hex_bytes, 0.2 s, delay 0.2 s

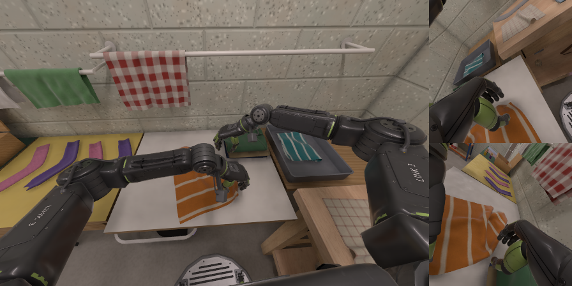R 48 469 431, -5 100 1, -96 -5 26, 39, tips 15 20 124, 21 74 125, 4 74 125, -13 75 122, -27 76 109. L 74 496 258, -1 100 1, -96 -1 -28, 38, tips 14 -20 124, 21 -73 125, 4 -73 126, -13 -74 121, -27 -75 109. Base. Head -8 45. Camera 588, 0 71 70, 100 0 0

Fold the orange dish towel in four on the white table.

86A7487C98337F093D96780080080080080080080080080080080080080080080079D9347B980080364E989800800800800800800800800800800800800800800800800800800800800
